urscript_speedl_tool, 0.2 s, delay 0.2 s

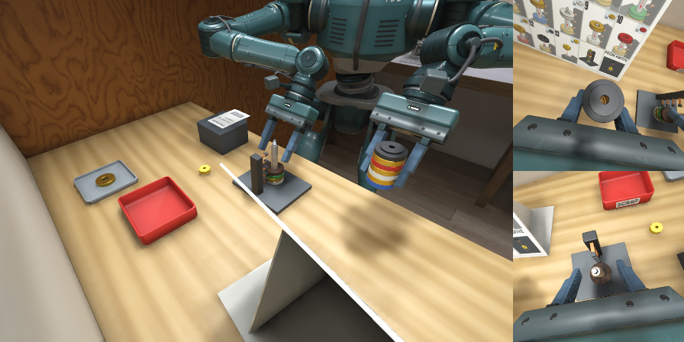R 31 339 508, -42 82 -40, -69 0 72, 64. L 204 275 340, -41 82 -39, -69 0 72, 48. Base. Camera 443, -2 62 79, 100 3 0

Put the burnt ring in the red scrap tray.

speedl(in_tool([-0.042, -0.004, 0.062, 0.00, 0.00, 0.00]), a=5) # right
rq_move(107) # right
speedl(in_tool([0.000, 0.000, 0.000, 0.00, 0.00, 0.00]), a=5) # left
rq_move(167) # left
set_base([0.000, 0.000, 0.00])
